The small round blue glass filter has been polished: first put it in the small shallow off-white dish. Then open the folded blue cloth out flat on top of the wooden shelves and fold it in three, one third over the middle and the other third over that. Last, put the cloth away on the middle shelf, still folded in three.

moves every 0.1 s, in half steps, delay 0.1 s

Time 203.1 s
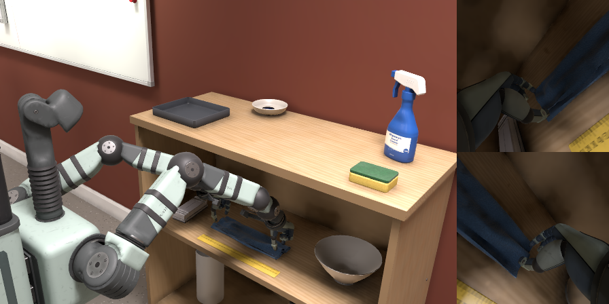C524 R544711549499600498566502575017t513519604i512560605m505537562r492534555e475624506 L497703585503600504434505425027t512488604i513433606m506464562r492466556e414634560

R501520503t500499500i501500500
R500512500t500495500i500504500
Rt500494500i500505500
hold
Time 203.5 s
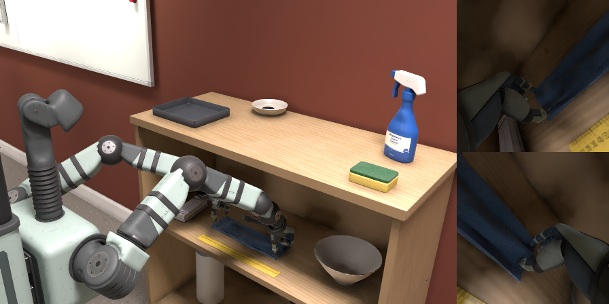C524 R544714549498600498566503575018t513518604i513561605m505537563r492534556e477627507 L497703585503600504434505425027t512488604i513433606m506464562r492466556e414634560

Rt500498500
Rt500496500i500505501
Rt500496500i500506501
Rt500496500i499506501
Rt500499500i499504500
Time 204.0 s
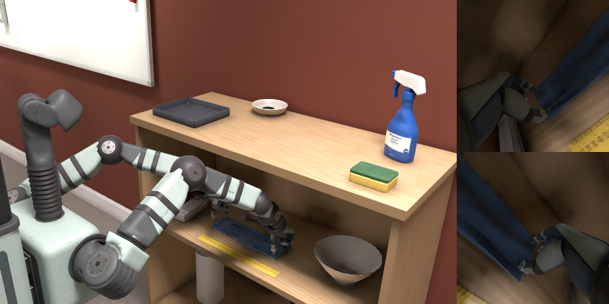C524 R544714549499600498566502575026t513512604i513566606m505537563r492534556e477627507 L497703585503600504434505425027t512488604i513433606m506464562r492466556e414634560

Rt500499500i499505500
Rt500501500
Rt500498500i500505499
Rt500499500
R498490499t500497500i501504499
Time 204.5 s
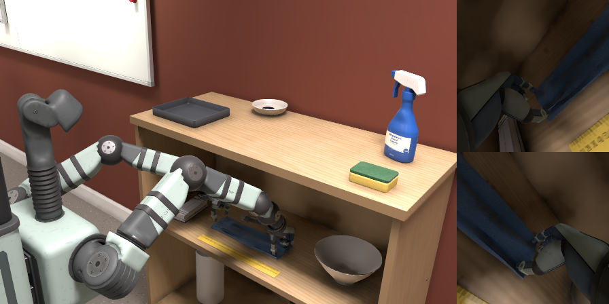C524 R544714549499600498566502575030t512511604i512571605m505537563r492534556e477627507 L497703585503600504434505425027t512488604i513433606m506464562r492466556e414634560

R498478499t500499500i501503500
R489464496503498497500t500498500
R474454489506498494500i500498501
R468456484507500492500
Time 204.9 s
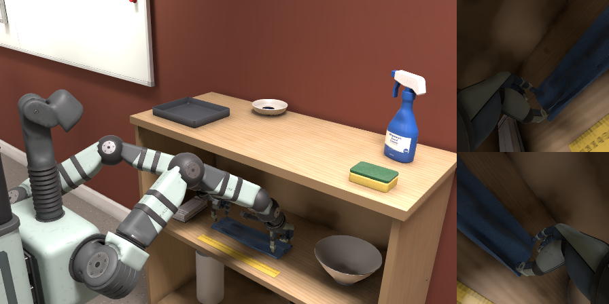C524 R543710548500600499565501576034t512509604i513574605m505537563r492534556e475624506 L497703585503600504434505425027t512488604i513433606m506464562r492466556e414634560

R471466485506500494500i500497500
R480480491505500498500
R491492497503500499500
hold
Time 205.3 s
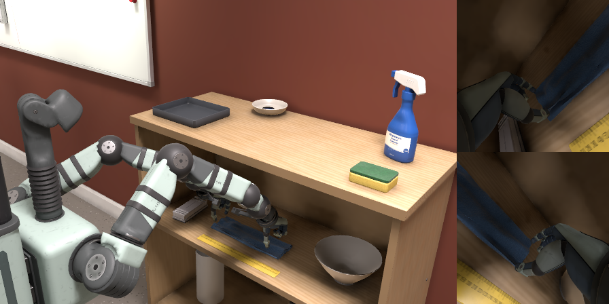C524 R538704546503600504566495575033t512508604i513570605m505537563r492534556e469617504 L497703585503600504434505425027t512488604i513433606m506464562r492466556e414634560

hold
R492496493 L490496492
R483492483t500498500i499501500 L483492483t500501500i500499500
R471488468t500495500i499505500 L470484472t500505500i500495500
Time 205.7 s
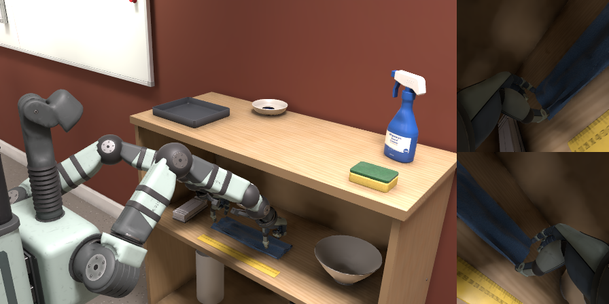C524 R537704545503600504566495575033t512508604i513570605m505537563r492534556e468617504 L496703585503600504434505425027t512488604i513433606m506464562r492466556e414634560

R461486456t500499500i500501500 L459482460t500501500i500499500
R451484446t500497500i500503500 L446480449t500504500i500497500
R444482437t500499500i500501500 L441480440498500499500t500502500
R442484432497500501500t500495500i500505500 L438482437t500505500i500495500
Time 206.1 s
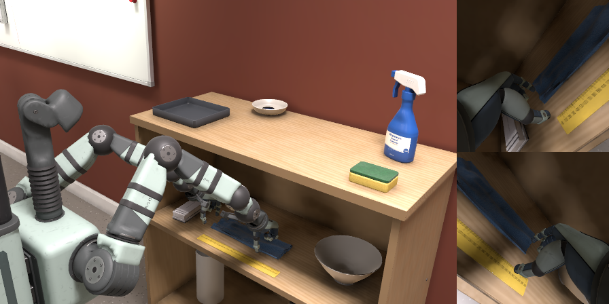C524 R529701536504600504566494575038t512505604i512574605m505537563r492534556e462611501 L487700576503600504434505425032t512492604i513430606m506464562r492466556e409626561

R442486432497500503500t500499500i500501500e461472477 L436484436497500503500t500501500i500499500
R444488431496500505500t500496500i500503500e463474478 L436486436t500504500i500496500
R444488433t500494500i500506500 L438488437497500503500t500506500i500494500
R448488438497498503500t500491500i500509500 L444490443497500503500t500509500i500491500
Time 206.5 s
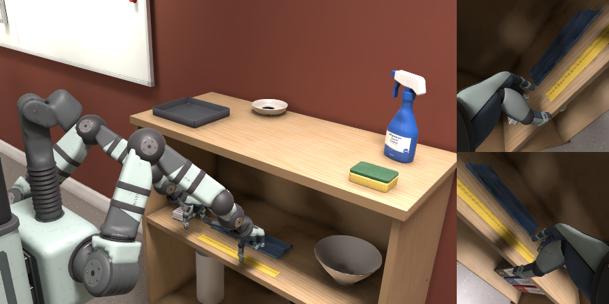C524 R517698521502600502566497575043t512501605i512577605m505537563r492534556e454604495 L474697562502600502434503425038t512495604i513426606m506464562r492466556e402618560

R457490448495498502500t501490499i501510499 L451490452497500503500t500511500i500490499
R469494461 L465492466497500503500t500511499i500490498
R479496475 L478494477
R490496488 L490498488t501503499
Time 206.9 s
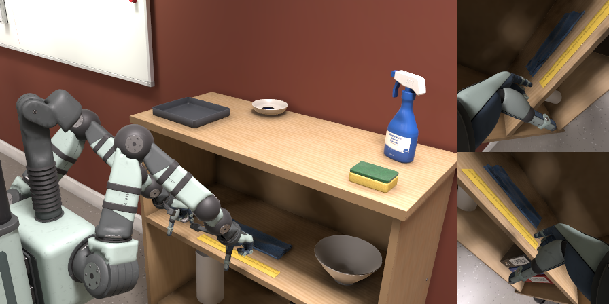C524 R509697512501600500565499576059t513491604i513588604m505537563r492534556e448600490 L466695553501600500434501425058t512509604i512413604m506464562r492466556e398613558

R495498496
hold
hold
hold
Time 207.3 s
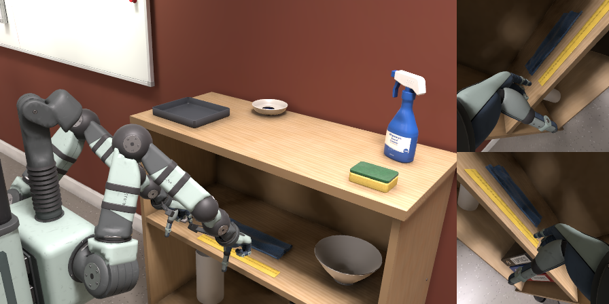C524 R509696511500600500565500576060t513490603i513588604m505537563r492534556e447599488 L465695552500600500434500425060t513510603i512411604m506464562r492466556e398613557

hold
R500498500
hold
hold
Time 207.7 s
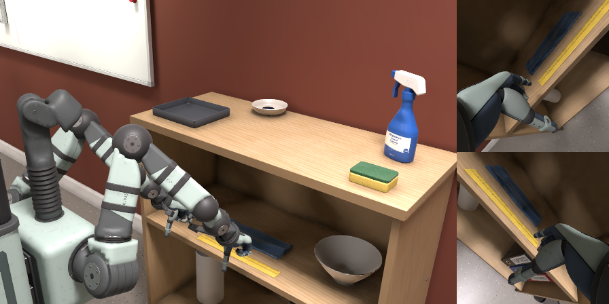C524 R509696511500600500565500576060t513490603i513588604m505537563r492534556e447600489 L465695552500600500434500425060t513510603i512411604m506464562r492466556e398613557

hold
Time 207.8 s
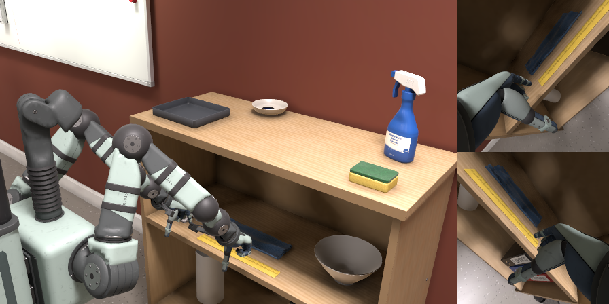C524 R509696511500600500565500576060t513490603i513588604m505537563r492534556e447600489 L465695552500600500434500425060t513510603i512411604m506464562r492466556e398613557

hold
hold
hold
hold
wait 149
done
